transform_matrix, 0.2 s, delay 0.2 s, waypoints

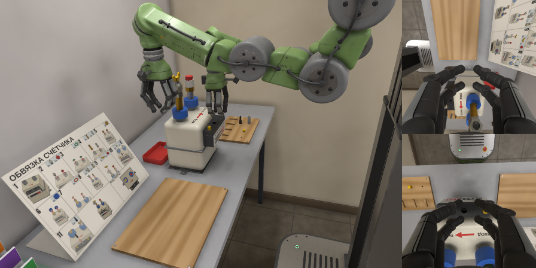R 473 -55 938, -5 2 -100, 0 100 2, 20, tips 18 -18 147, 18 18 147, -18 18 147, -18 -18 147. L 591 154 1031, 0 0 -100, 100 -1 0, 15, tips 19 15 147, 18 -15 146, -18 -15 146, -18 15 147. Base. Camera 147 891 1370, 35 -81 -46, -93 -36 -7
right matrix: -0.999 0.003 -0.046 0.473 0.002 1.000 0.022 -0.055 0.046 0.021 -0.999 0.938; gripper: 0.020; thumb: 0.018 -0.018 0.147; index: 0.018 0.018 0.147; middle: -0.018 0.018 0.147; ring: -0.018 -0.018 0.147
left matrix: 0.007 1.000 0.002 0.591 1.000 -0.007 0.005 0.154 0.005 0.002 -1.000 1.031; gripper: 0.015; thumb: 0.019 0.015 0.147; index: 0.018 -0.015 0.146; middle: -0.018 -0.015 0.146; ring: -0.018 0.015 0.147
base: 0.000 0.000 0.000

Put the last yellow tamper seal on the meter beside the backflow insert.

right matrix: -0.999 0.002 -0.055 0.461 0.002 1.000 0.016 -0.151 0.055 0.016 -0.998 0.914; gripper: 0.021; thumb: 0.018 -0.019 0.147; middle: -0.018 0.019 0.147; ring: -0.018 -0.019 0.147
left matrix: -0.002 1.000 0.000 0.592 1.000 0.002 0.003 0.153 0.003 0.000 -1.000 1.031; thumb: 0.019 0.015 0.146; index: 0.018 -0.016 0.146; ring: -0.018 0.015 0.146
